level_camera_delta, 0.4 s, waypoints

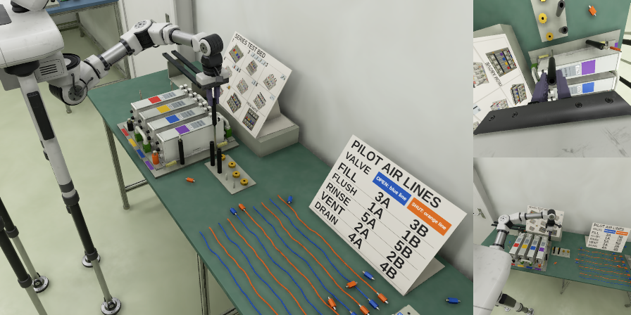R -82 833 1339, 0 100 0, -84 0 -54, 17. Base. Camera 1082, 0 64 77, 100 -1 0

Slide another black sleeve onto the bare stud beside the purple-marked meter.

R500581500500500500483 B500500500
